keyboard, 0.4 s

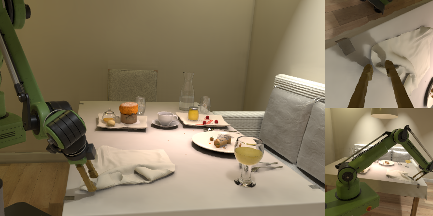R -190 458 959, 15 81 57, -4 -58 82, 29. Camera 499, 1 22 98, 100 -6 0

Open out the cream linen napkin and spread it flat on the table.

> a4 r46 s21 k3 j1 z6
